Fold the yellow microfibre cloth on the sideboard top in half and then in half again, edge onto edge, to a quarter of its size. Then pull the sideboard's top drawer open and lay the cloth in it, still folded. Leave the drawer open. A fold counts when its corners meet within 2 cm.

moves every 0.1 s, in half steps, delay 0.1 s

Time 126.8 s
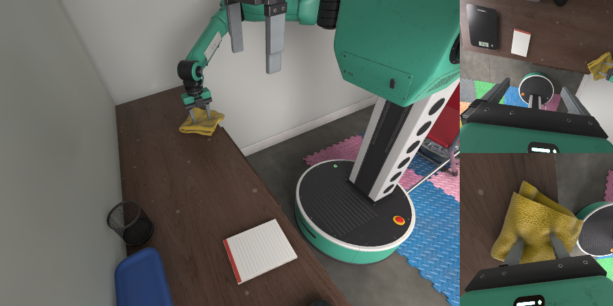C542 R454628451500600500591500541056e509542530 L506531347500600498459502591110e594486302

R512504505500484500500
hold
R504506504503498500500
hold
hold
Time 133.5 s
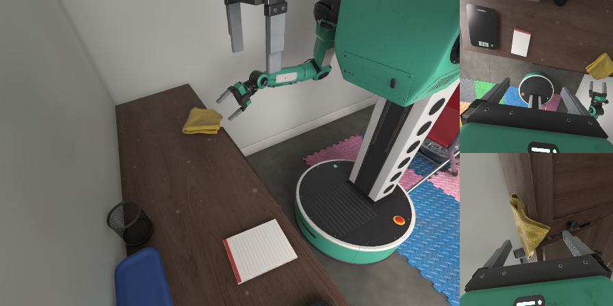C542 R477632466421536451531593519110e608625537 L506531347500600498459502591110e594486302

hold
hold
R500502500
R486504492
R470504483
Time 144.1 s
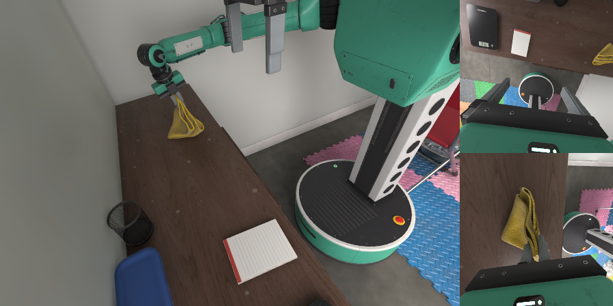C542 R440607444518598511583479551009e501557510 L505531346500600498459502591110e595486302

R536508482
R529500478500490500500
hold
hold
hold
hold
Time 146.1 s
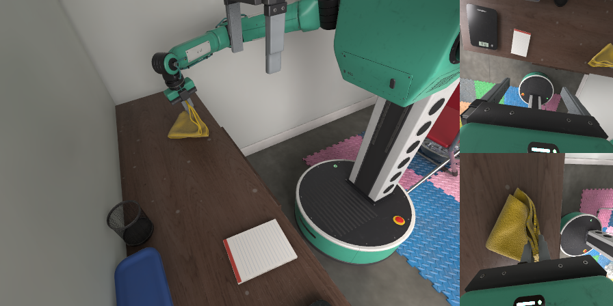C542 R447617448517598511584480551009e505562519 L505531346500600498459502591110e595486302

R536538506492496509500
R526528502492496509500
R515514498
R508504497497498503500
R506500497
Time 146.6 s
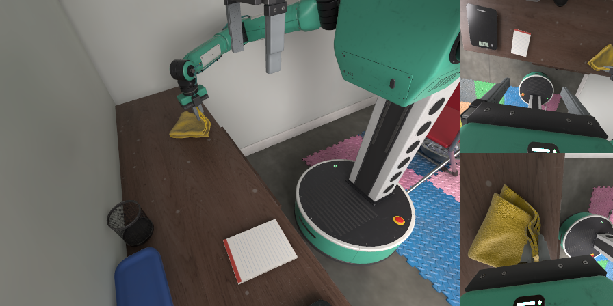C542 R453626451509599505584490553009e510565528 L506531347500600498459502591110e594486302

hold
hold
R504500498
R504500498500500503517
hold
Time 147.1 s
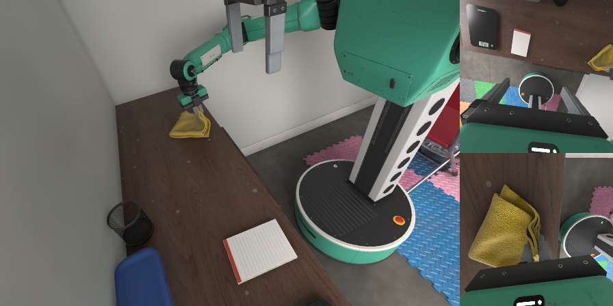C542 R453626451509600505584490553009e510565528 L505531347500600498459502591110e594486302

hold
hold
R504500498495498506500
R504500501487500520500
R507498504481500529500
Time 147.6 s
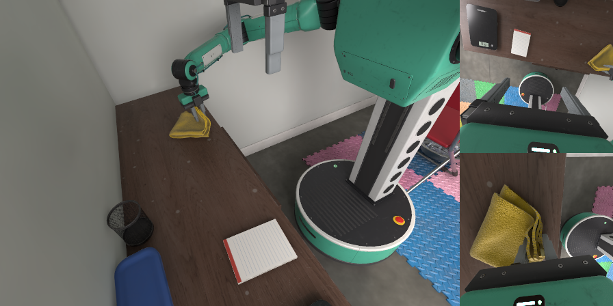C542 R453626451505600503585495553026e511565529 L505532346500600498459502591110e594486302

R509496505479500532500
R507496504479500532500
R507498504479500532500
R507498504479500532500
R509498505479502532500
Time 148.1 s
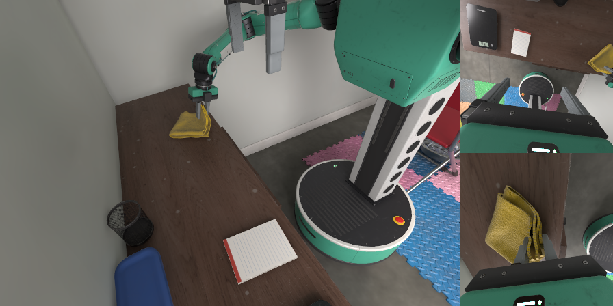C542 R455626452475596485581529551026e521564544 L506531347500600498459502591110e594486302

R510498504480502530500
R510498504481500532500
R507498504480500533500
R509498505479500532500
R516494509483500525500
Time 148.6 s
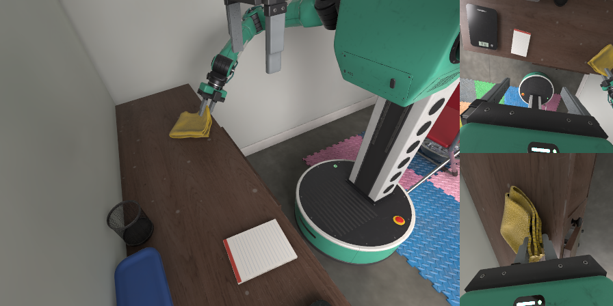C542 R456625453449580469568560542026e532563555 L506531347500600498460502591110e594486302

R527486515
R535478521
R541472527
R544468529
R544464529
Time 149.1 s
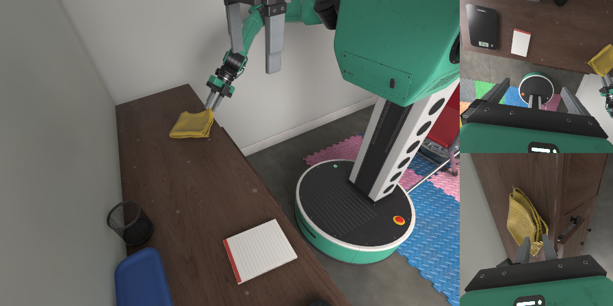C542 R462620457442574465563568539026e540557562 L505532347500600498460502591110e594486302

R528468520504500496500
R499482507509500487500
R477490495515500478500
R467490491519500471500
R467486489520500470500e397552411
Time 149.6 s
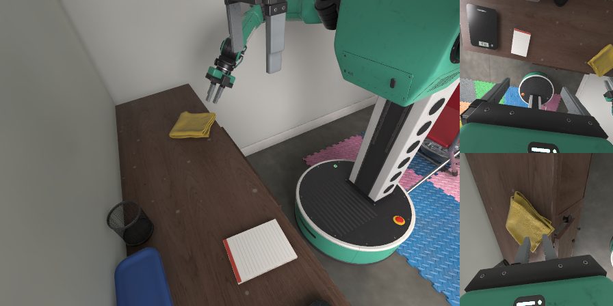C542 R465613460452583470570556543026e541554563 L505531347500600498459502591110e594486302

R468486490519500471500e399540406
R470484491520500472500e400538399
R470484491522502471500
R473486491519502474500
R479488494513500480500
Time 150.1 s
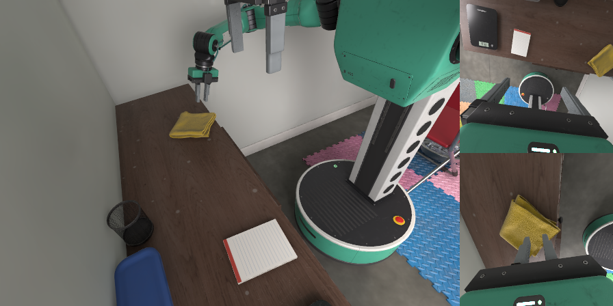C542 R456609457478597486582526551026e525558550 L506531347500600498459502591110e594486302

R489492498509500487500
hold
R500500500
hold
hold
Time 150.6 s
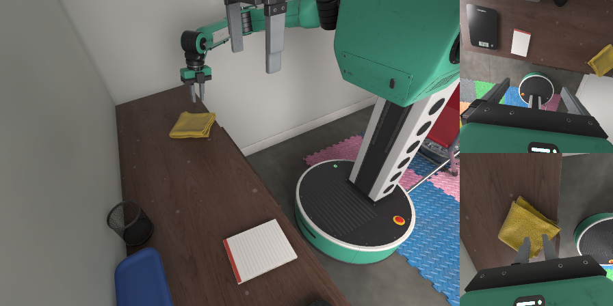C542 R453607456486599492584516552026e519559543 L506531347500600498459502591110e594486302

hold
R501500501
R500500503
hold
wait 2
R494508492500512497528
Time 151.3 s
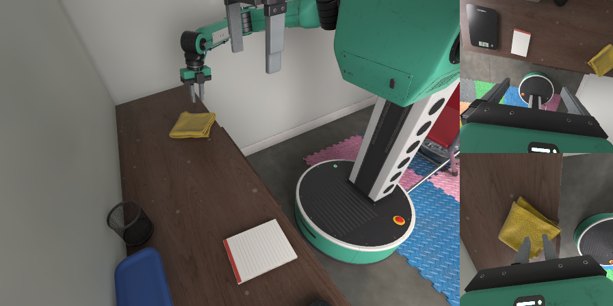C542 R453608456486599492584517552026e519559543 L506531347500600498459502591110e594486302

R487518482501524493500
R482526472502532489500
R480530471504536487500
R480530468505538486500
R483530468504536487500
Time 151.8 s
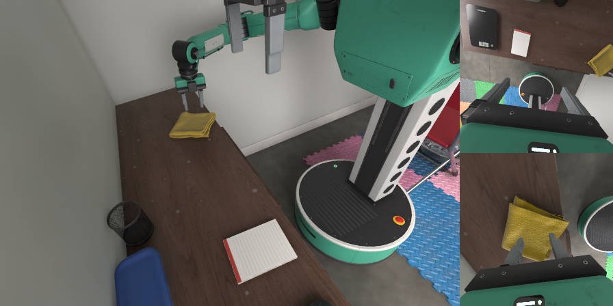C542 R448614451493600497595507530054e513562534 L505532347500600498459502591110e594486302

R487540469502530491500
R493552478501522493500
R501546484501510496500
R505534491
R508516494
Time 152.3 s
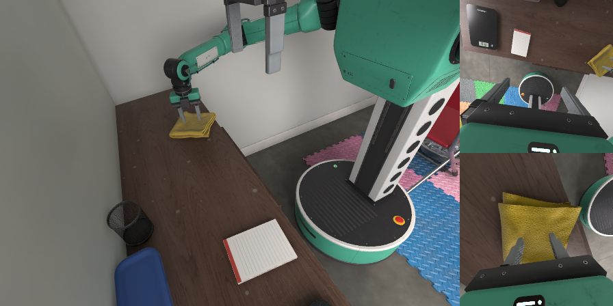C542 R445624446501600500600499509054e508567524 L505531346500600498459502591110e594486302

R508504494
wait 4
R511496491
hold
R511496491
hold
hold
hold
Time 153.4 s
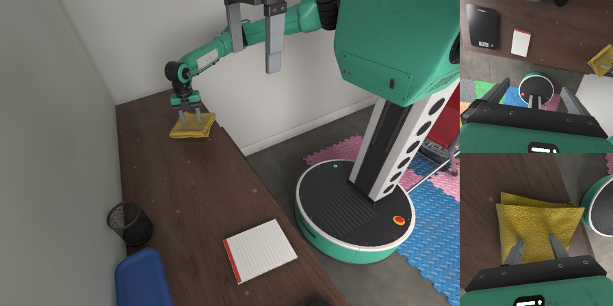C542 R445626446501600500600499508054e508568523 L505531347500600498459502591110e594486302

R510500493
R510502493
R510502493
R511502491
hold
hold
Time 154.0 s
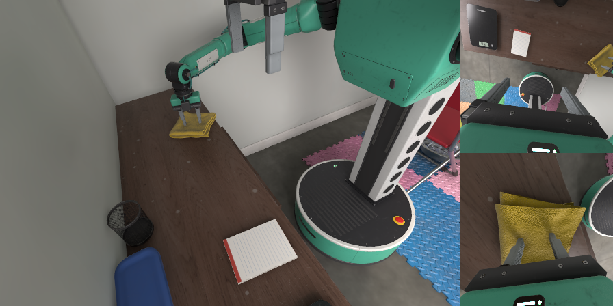C542 R445627446501600500600499508054e508569523 L505531347500600498459502591110e594486302

R510498493
hold
hold
R510500493
hold
R511502491
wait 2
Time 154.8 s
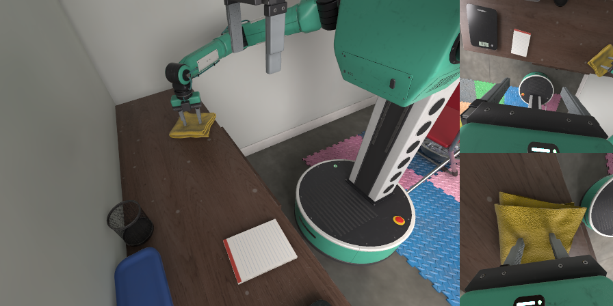C542 R445628446501600500600499508054e509569523 L506531346500600498459502591110e594486302

hold
R511500494499494501500
R517500497499486501500
R523500502499478501500
R529502507499472501500
R530502509500468500500
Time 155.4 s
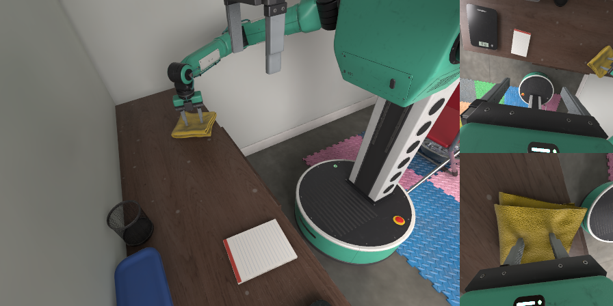C542 R447628447500600500598500518054e509569525 L506531346500600498459502591110e594486302

R530502509500468500500
R529502510500468500500
R529502510500468500500
R524502509500472500500
R521504506499478499500
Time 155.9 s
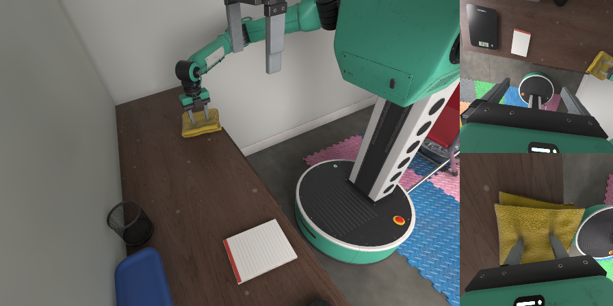C542 R453628450500600500590500544054e512568530 L506531347500600498459502591110e594486302

R514504505499486499500
hold
R504504501500498500500
hold
hold
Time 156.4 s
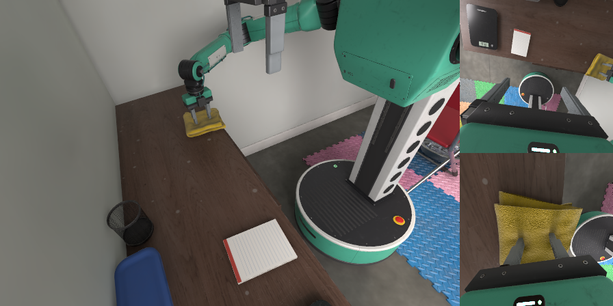C542 R455628450500600500585500552054e513567532 L506531347500600498459502591110e594486302

R503478503
R505454507500500503500
R512444522493500513500
R520448537485500522500
R523454551483500528500
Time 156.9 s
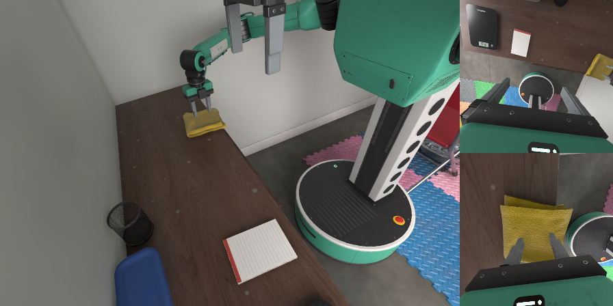C542 R456620454494600497585507552054e515564536 L505532346500600498459502591110e594486302

R523460554483500528500
R519468545484500523500
R515478531488500516500
R508488515495500509500
hold
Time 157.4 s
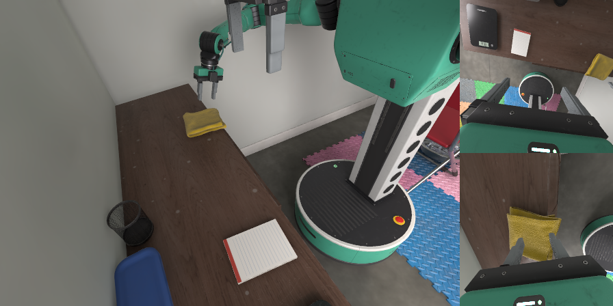C542 R461611464474595484581530550054e531557556 L506531347500600498459502591110e594486302

hold
hold
hold
hold
R503500503
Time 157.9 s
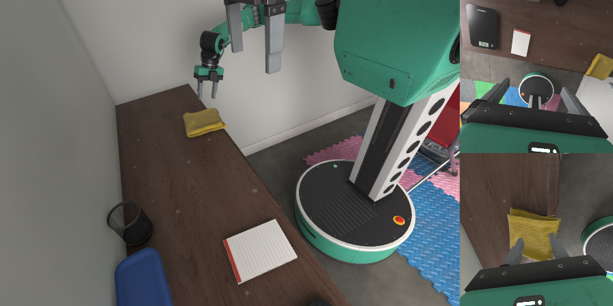C542 R461611464474595484581531550054e532556556 L505531347500600498460502591110e594486302

R502502504
hold
hold
hold
L510526512502500507460
L515554525503498511460e460538499
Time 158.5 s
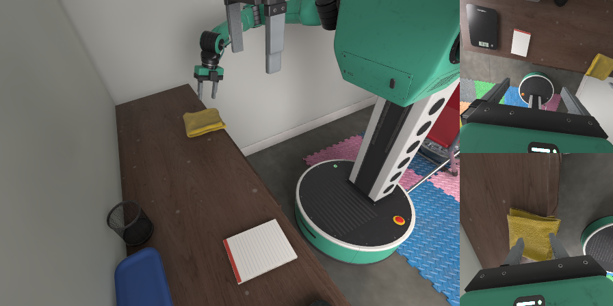C542 R461611465474595484581531550054e532556557 L506532347499600498459501591110e594486302

L521580536503496517460e464544491
L526594543504496520480e465552484
L527602547505498521500e464556483
L527602547507498522500e461556486
L527602547507496522500e457556490
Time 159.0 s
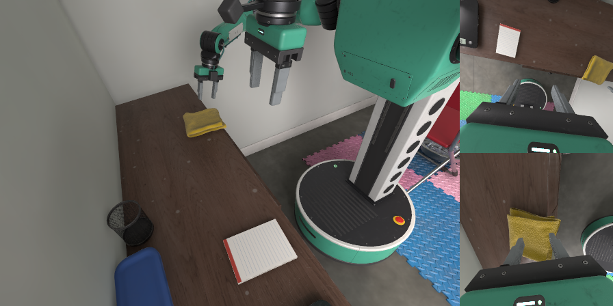C542 R461611465474595484581531550054e532556557 L511556357483598501458491590066e597491295

L527600547505496521500e453556495
L529602548505496521500e449556499
L529602548505496521500e445558504
L529602548504496523500
L529602548504498523500
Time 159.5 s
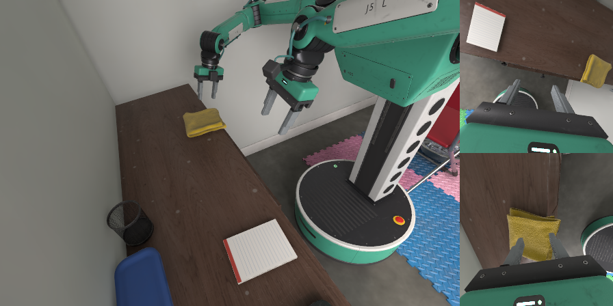C542 R461611465474595484581530550054e532556557 L518583369464593505457479588066e593497294

L529602548505498521500
L530604547505496521500
L530606547504496523500
L530606547504496523500e438628514
L527606547502498521500e448634518
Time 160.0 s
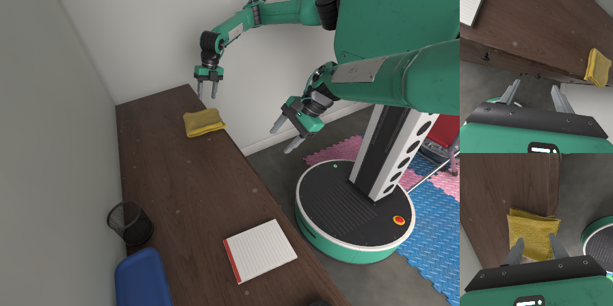C542 R461611465474595484581530550054e532556557 L525610381445583508460466585066e577517297

L522606547502498521500e460636520
Re457530455 L507610545503498517500e475644518
L490612543502498513500e493642513
L473610538
L462602535
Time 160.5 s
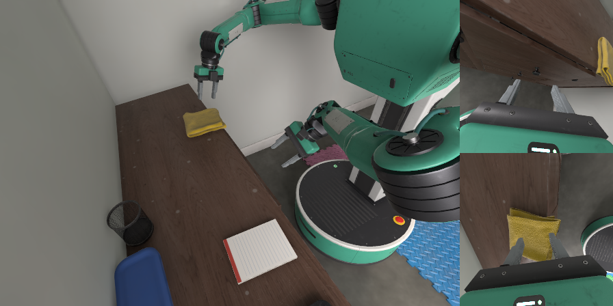C542 R461611465474595484581531550054e532556557 L526637393433574509464457583066e566555305

L461580527e491546527
L471558517e492524520
L485530508
L496512502
hold
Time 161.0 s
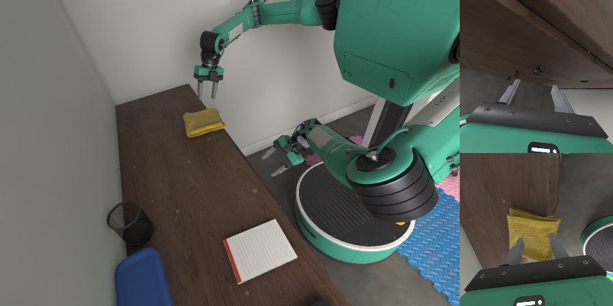C542 R461611465474595484581530550054e532556557 L518653398433574509464457583066e564570313

hold
L504502501
hold
L507504501
L509506502
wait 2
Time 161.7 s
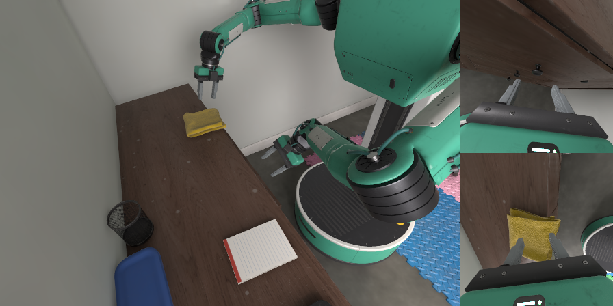C542 R461611465474595484581531550054e532556557 L518653399433574509464457583066e564570313

L493514502
L480526504
L468536505
L462542506e491512522
L459546506e490514526
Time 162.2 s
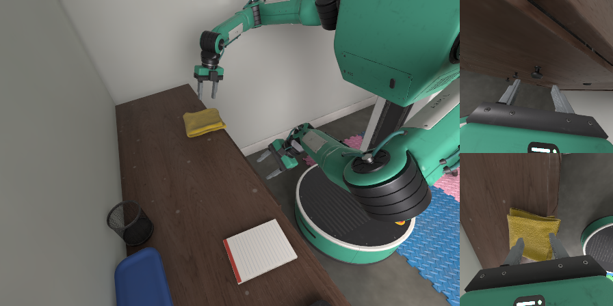C542 R461611465474595484581530550054e532556557 L512658399433574509464457583066e564572314

L461546504e491516524
L470540505
L482528502
L493516502
hold
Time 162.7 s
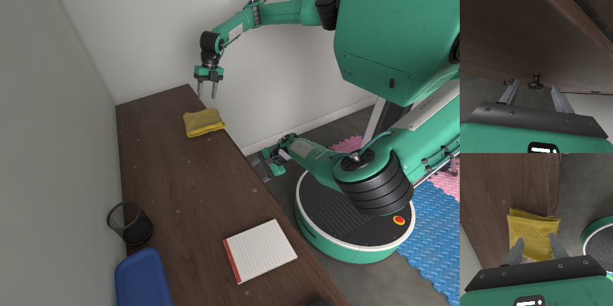C542 R461611465474595484581530550054e532556557 L503667401433574509464457583066e562577320

hold
hold
L504504501499500499460
L504504501499500499460
L504502501500502500460
L504502501500502500465
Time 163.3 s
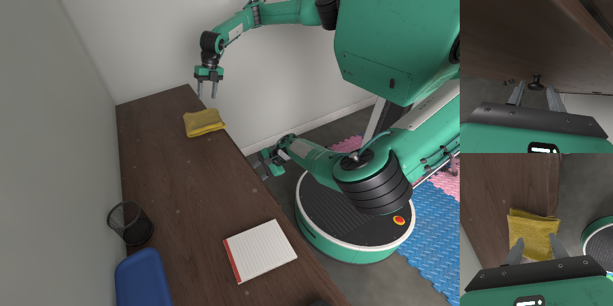C542 R461611465474595484581531550054e532556557 L503668400433574509464458583035e562577320

hold
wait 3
L514500508
L536500517
L565500530
L589502542
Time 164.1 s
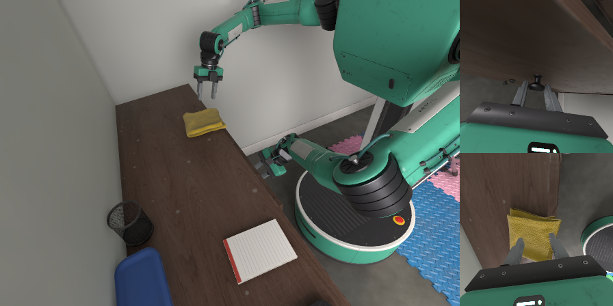C542 R461611465474595484581530550054e532556557 L506668401433574509464458583034e562578320

L599502546
L601502547
L598502547
L598502547
L599502546
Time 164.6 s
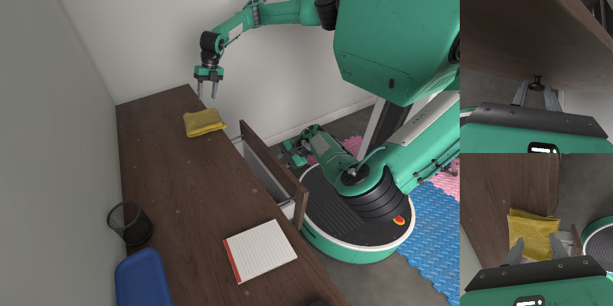C542 R461611465474595484581530550054e532556557 L525668410433573508464458583034e566589323

L601502547
L601502547
L599504546
L589504542
L574504535
